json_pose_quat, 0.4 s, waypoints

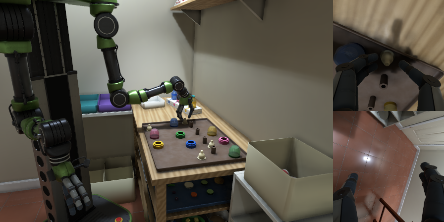R 471 -320 855, 66 -17 -73, 71 -18 68, 126, tips 0 -75 146, 12 74 147, -12 74 147. L 368 564 847, 0 0 -100, 43 90 0, 43, tips 0 31 145, 12 -30 146, -12 -30 146. Base. Camera 994 -642 1350, -51 80 -32, 84 54 0
{"right": {"position": [0.471, -0.320, 0.855], "rotation": [0.289, 0.736, 0.570, 0.223], "gripper": 0.126, "thumb": [0.000, -0.075, 0.146], "index": [0.012, 0.074, 0.147], "middle": [-0.012, 0.074, 0.147]}, "left": {"position": [0.368, 0.564, 0.847], "rotation": [0.001, -0.221, -0.975, 0.000], "gripper": 0.043, "thumb": [0.000, 0.031, 0.145], "index": [0.012, -0.030, 0.146], "middle": [-0.012, -0.030, 0.146]}, "base": [0.000, 0.000, 0.000]}

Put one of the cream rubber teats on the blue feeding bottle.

{"left": {"position": [0.368, 0.564, 0.825], "rotation": [0.001, -0.221, -0.975, -0.001], "gripper": 0.044, "thumb": [0.000, 0.030, 0.145]}}
